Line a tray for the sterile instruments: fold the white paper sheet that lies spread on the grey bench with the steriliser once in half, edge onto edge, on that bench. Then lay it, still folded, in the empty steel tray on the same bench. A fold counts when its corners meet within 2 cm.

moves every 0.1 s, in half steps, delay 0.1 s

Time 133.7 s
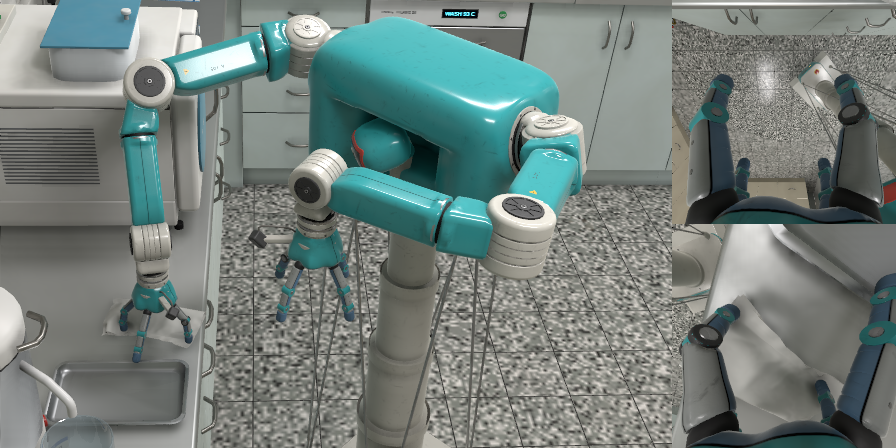C536 R428813593499600495402500520119t500434623i598500606m500566623r402500607e425703642 L505734533500600500425500566126t500573623i573500623m500427623r427500623e573683508

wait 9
R501484503
R500470504
R492464508
R484470513
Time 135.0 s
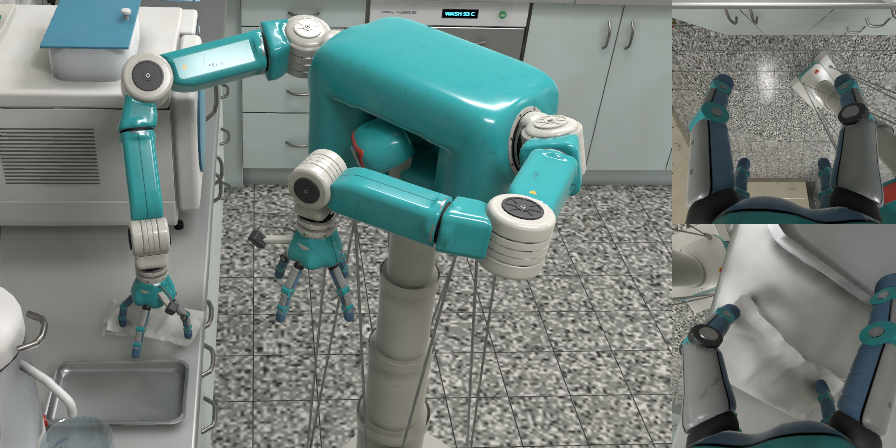C536 R428809594499600495402500520118t500434623i598500606m500566623r402500607e424700644 L505734533500600500425500566126t500573623i573500623m500427623r427500623e573683508

R479476515
R479482515e495484513
R487490510
R496494505
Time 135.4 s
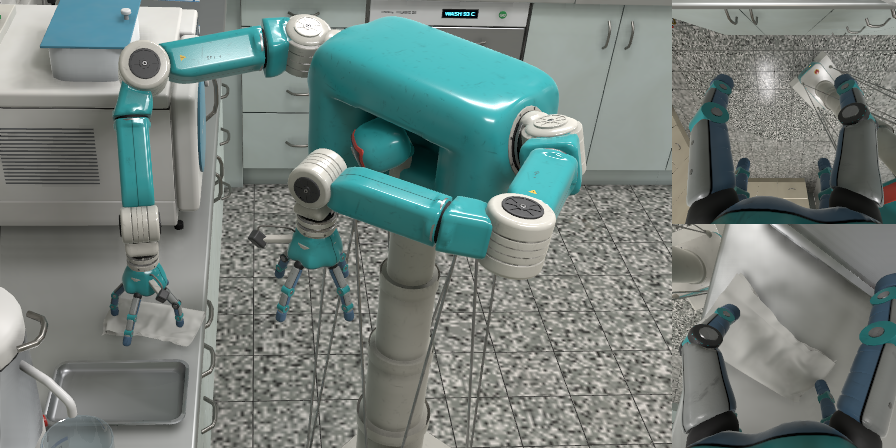C536 R423805596499600494402500520118t500434623i598500606m500566623r402500607e423696647 L505734533500600500425500566126t500573623i573500623m500427623r427500623e573683508

hold
hold
Rt500506501m500492501
R502498501t500511501m500490501
Rm500490501
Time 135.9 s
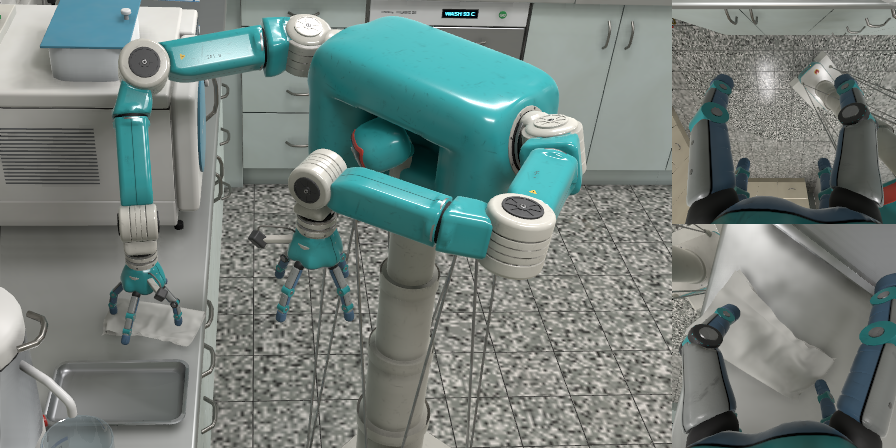C536 R423805597499600495402500520112t500437623i598500606m500562623r402500607e423696647 L505734533500600500425500566126t500573623i573500623m500427623r427500623e573683508

Rt500509500m500492500
Rt500507499m500494499
hold
Rt500501500m500498500
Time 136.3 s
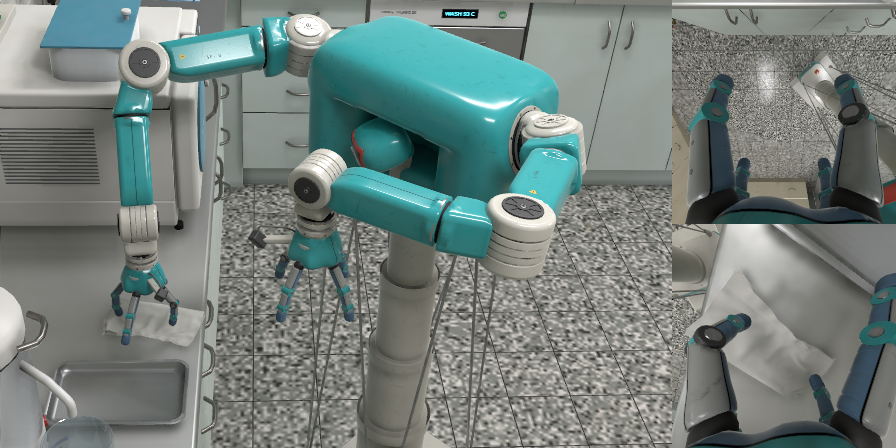C536 R423805596499600495402500520090t500449623i598500606m500552623r402500607e423696647 L505734533500600500425500566126t500573623i573500623m500427623r427500623e573683508

hold
hold
hold
R495510496497490501500
R489522489497482501500
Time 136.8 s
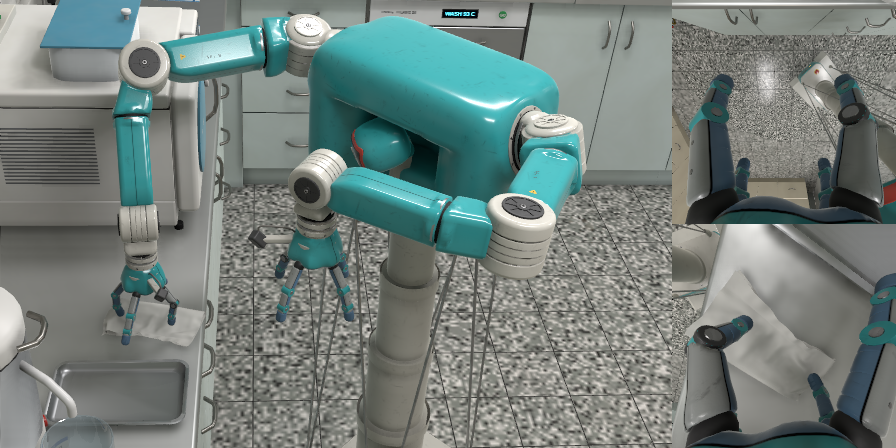C536 R423806596499600494401500517089t500449623i598500606m500551623r402500607e423697646 L505734533500600500425500566126t500573623i573500623m500427623r427500623e573683508

R490528492497486501500
R493526495
R498522499
R500514500
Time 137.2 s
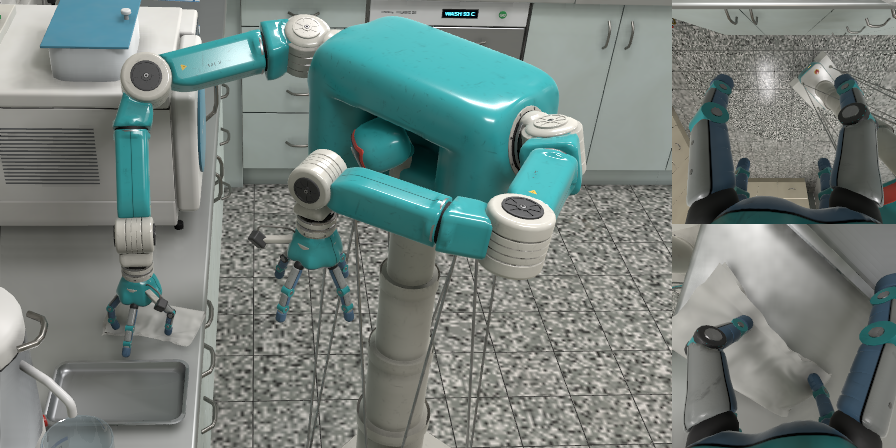C536 R421812594499600493401500511089t500449623i598500606m500551623r402500607e424703645 L505734533500600500425500566126t500573623i573500623m500427623r427500623e573683508

R501506503
hold
R501504503
hold
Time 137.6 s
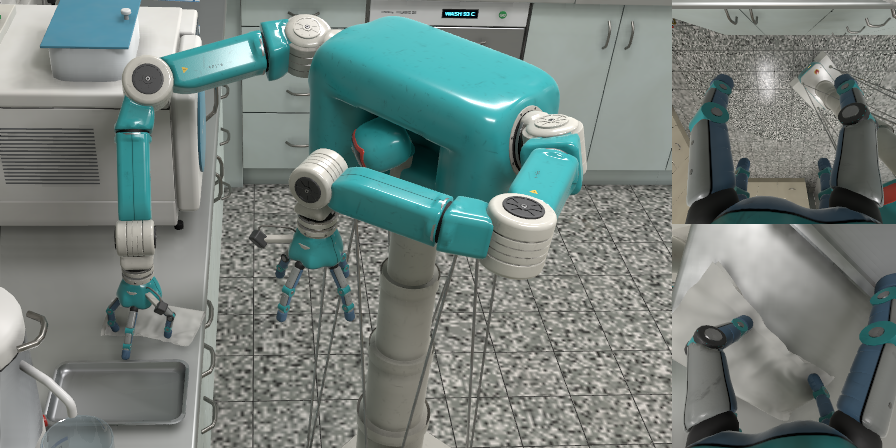C536 R421813594498600493401499511089t500449623i598500606m500551623r402500607e424704645 L505734534500600500425500566126t500573623i573500623m500427623r427500623e573683508

hold
Rt500492500m500507500
hold
Rt500492500
Rt500493500m500506500
hold
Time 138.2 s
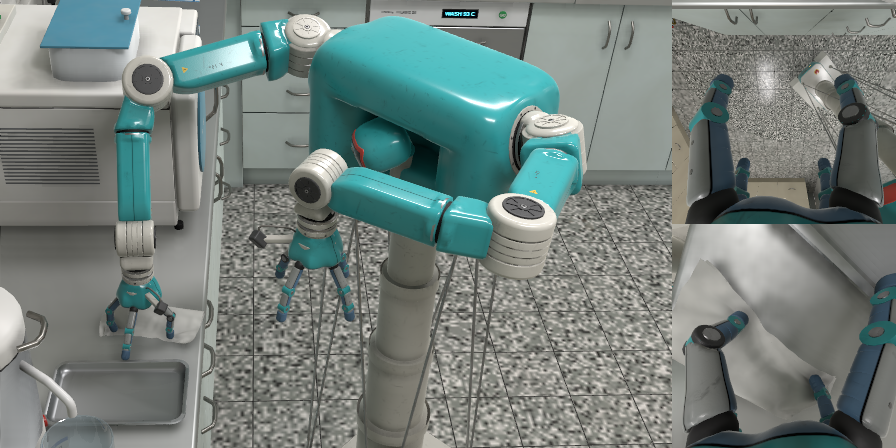C536 R421813594498600493401499511099t500442624i598500606m500554623r402500607e424704645 L505734534500600500425500566126t500573623i573500623m500427623r427500623e573683508

Rt500494500
Rt500494500m500505501
Rt500494499
Rt500495499m500505500
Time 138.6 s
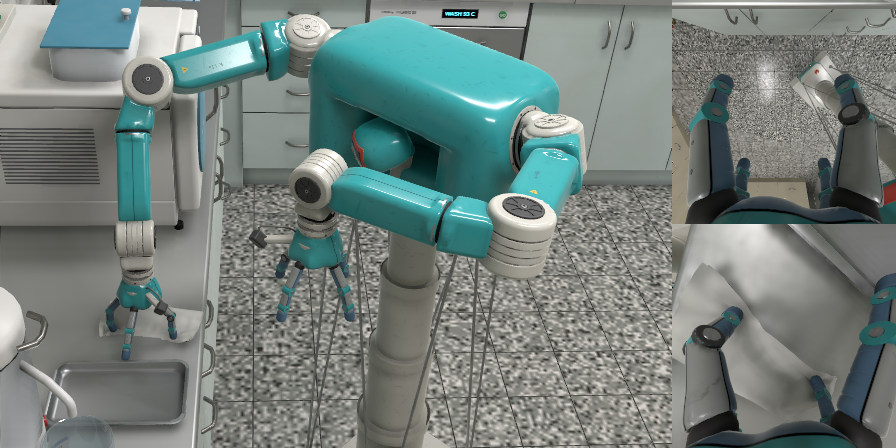C536 R421813594498600493401499511107t500436624i598500606m500557623r402500607e424704645 L505734534500600500425500566126t500573623i573500623m500427623r427500623e573683508

Rm500506500
Rm500505500
hold
Rm500504500
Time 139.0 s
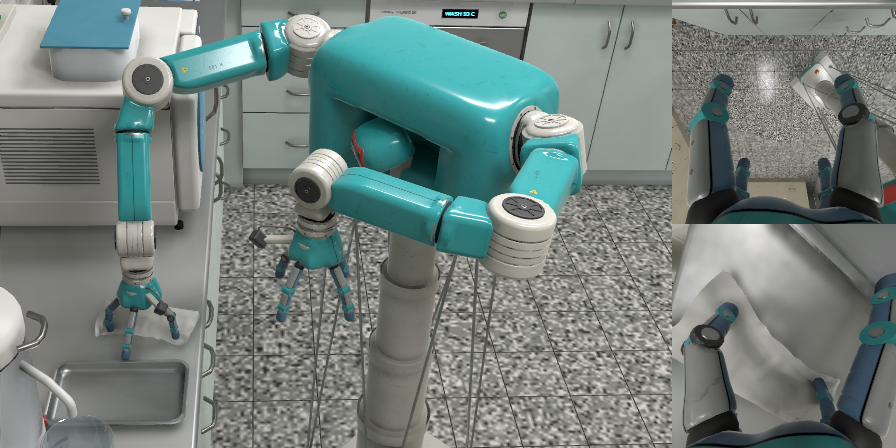C536 R421813594498600493401499511117t500432623i598500606m500563623r402500607e424704645 L505734534500600500425500566126t500573623i573500623m500427623r427500623e573683508

Rm500504500
hold
hold
hold
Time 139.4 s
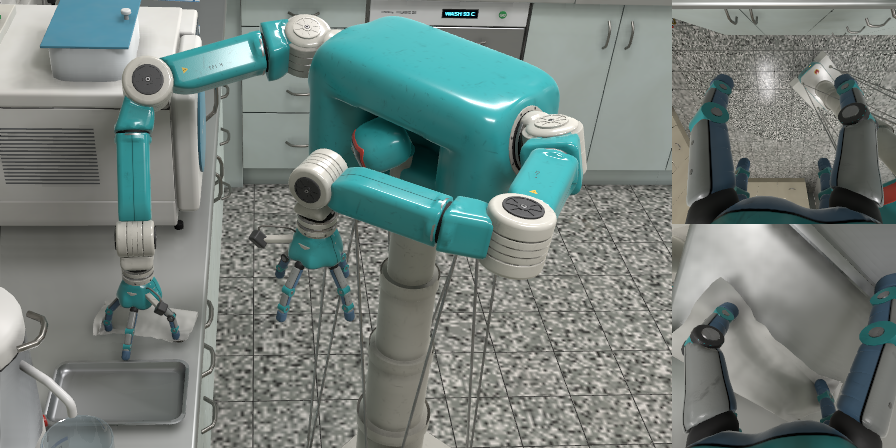C536 R421813594498600493401499511120t500433623i598500606m500566623r402500607e424704645 L505734534500600500425500566126t500573623i573500623m500427623r427500623e573683508

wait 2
R502482505
R502462505
R505456513503504499500
R513462525507506499500
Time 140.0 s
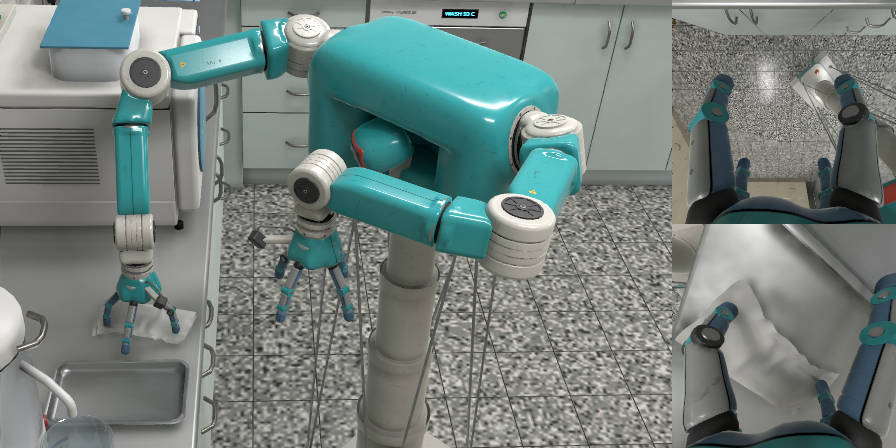C536 R421807595499600494401500512122t500432623i598500606m500567623r402500607e423699647 L505734533500600500425500566126t500573623i573500623m500427623r427500623e573683508

R517470533510508498500
R517478533510510498500
R510488524
hold
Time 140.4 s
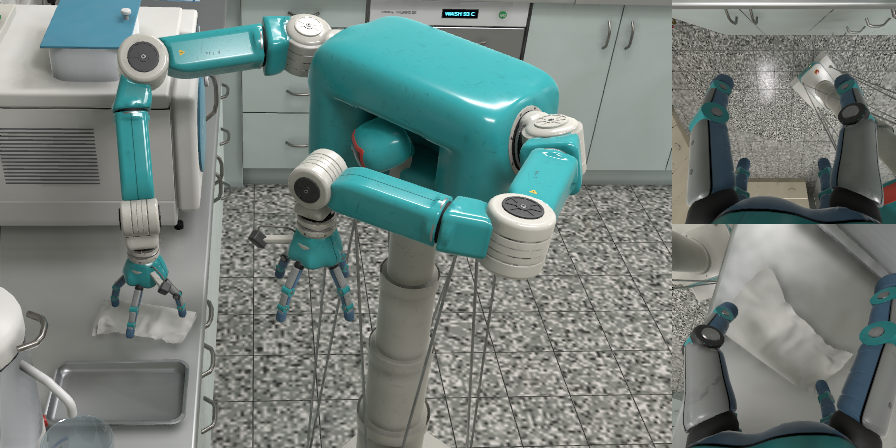C536 R424803602500600500402500518122t500432623i598500606m500567623r402500607e422694649 L505734533500600500425500566126t500573623i573500623m500427623r427500623e573683508

hold
R502498501
Rt500506500m500494500
Rt500520503m500483503
Rt500526504m500483503
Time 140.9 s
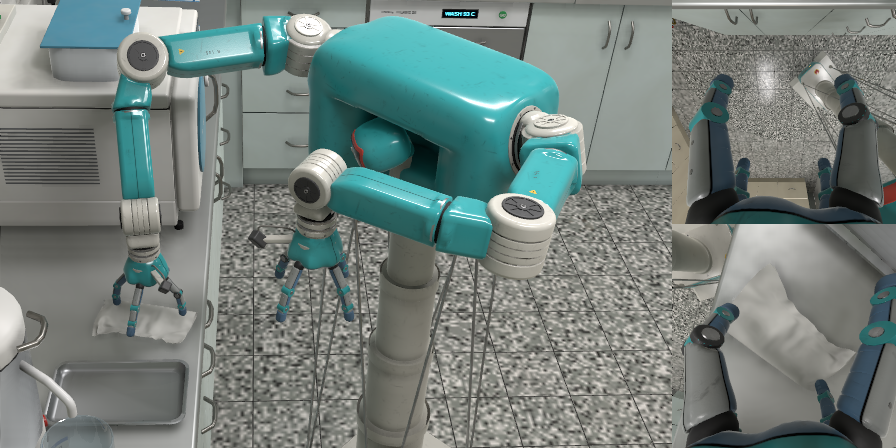C536 R424803602500600500402500518109t500439624i598500606m500561624r402500607e422694649 L505734533500600500425500566126t500573623i573500623m500427623r427500623e573683508

Rt500525502m500483502
Rt500517499m500483500
Rt500511498m500484499
Rt500508497m500486498
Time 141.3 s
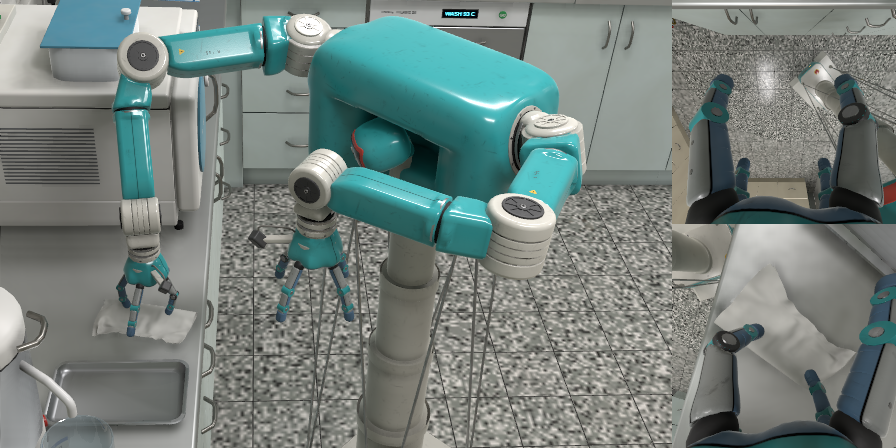C536 R424803602500600500402500518062t500465625i598500606m500541625r402500607e422694649 L505734533500600500425500566126t500573623i573500623m500427623r427500623e573683508

Rm500489498
hold
hold
R497514501497502503500
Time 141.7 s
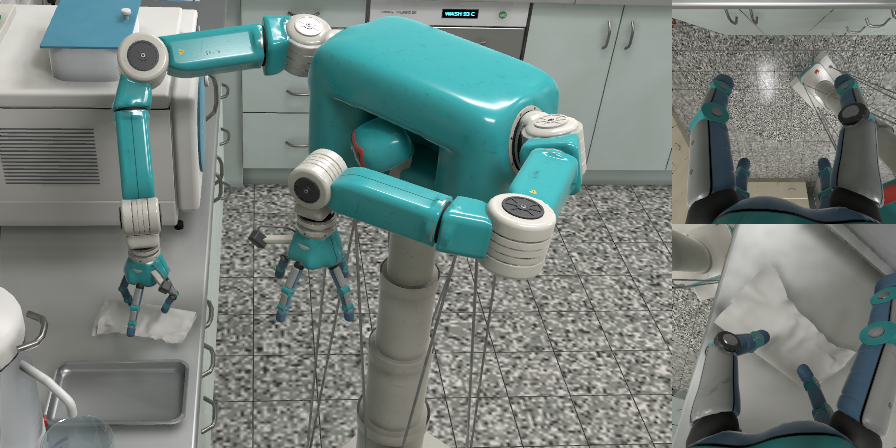C536 R424803602500600500402500518047t500470623i598500606m500530623r402500607e422694649 L505734533500600500425500566126t500573623i573500623m500427623r427500623e573683508

R496532500494502504500
R496536500494502504500
R496530500496502505500
R497524501497500503500
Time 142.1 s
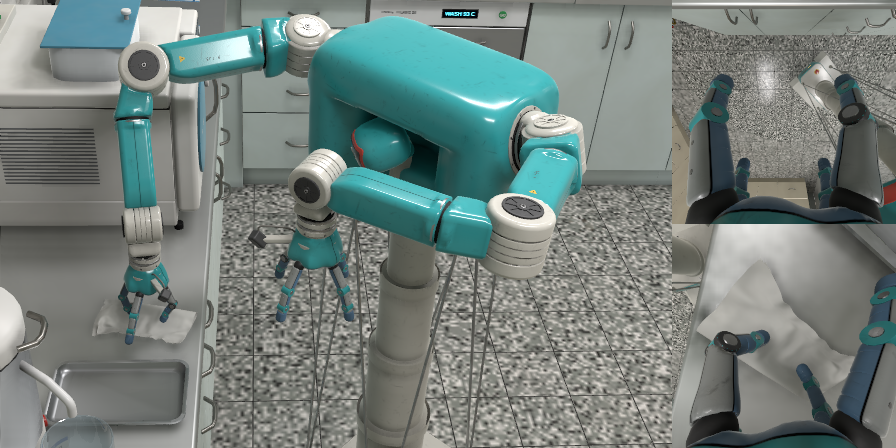C536 R423810601497600496402498519046t500470623i598500606m500530623r402500607e422699648 L505734533500600500425500566126t500573623i573500623m500427623r427500623e573683508

R500518500
R500508500
R504502502
R514502504500494500500
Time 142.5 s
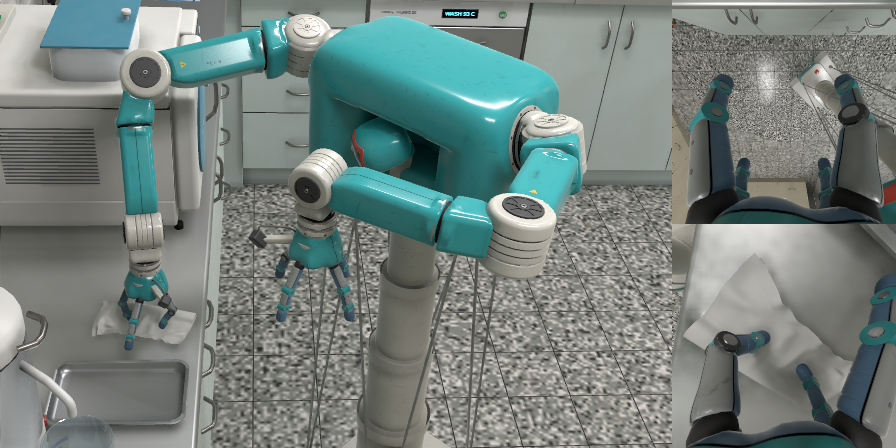C536 R423813601497600495402498519045t500471623i598500606m500530623r402500607e423701648 L505734534500600500425500566126t500573623i573500623m500427623r427500623e573683508

R524502506500488500500e504494486
R530502506500486500500e504494486
R534502506502484501500e503500493
R534502506502484501500e502502494
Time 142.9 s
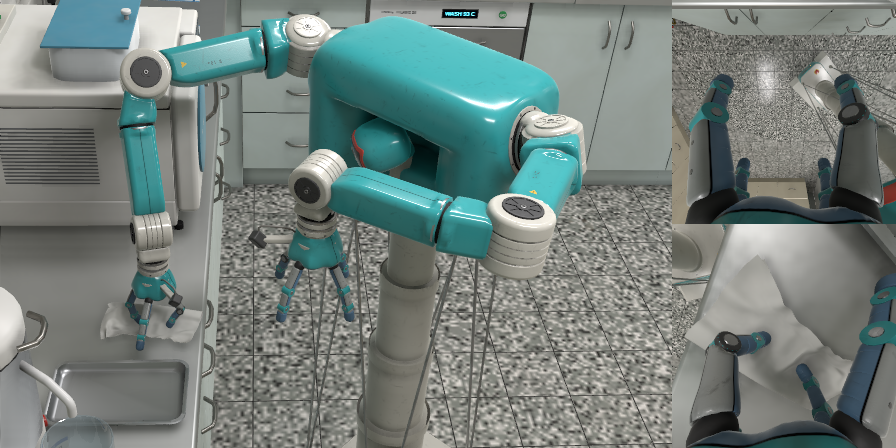C536 R429813601497600495400498509044t500472622i598500606m500530623r402500607e423700646 L505734533500600500425500566126t500573623i573500623m500427623r427500623e573683508

R532502507500484500500e503500493
R534502508500484500500
R534502506500486500500
R533502505500486500500
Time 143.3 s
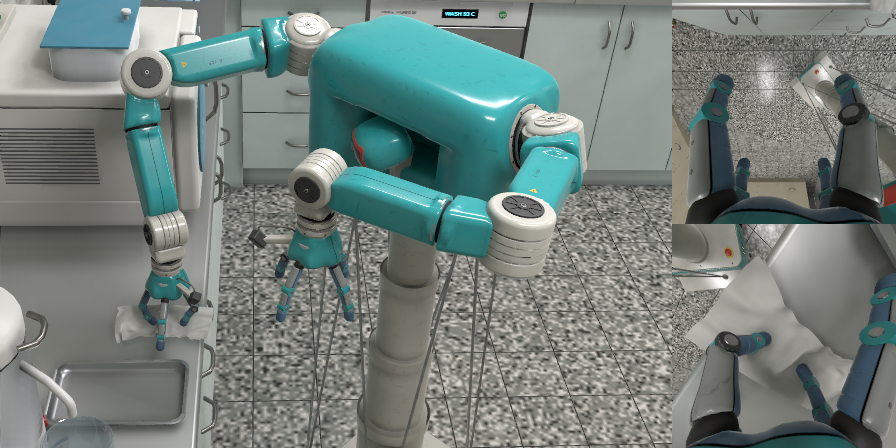C536 R435813602498600494400497498044t500473622i598500606m500530623r402500607e424699644 L505734533500600500425500566126t500573623i573500623m500427623r427500623e573683508

R528502505500486500500
R517502505
hold
hold
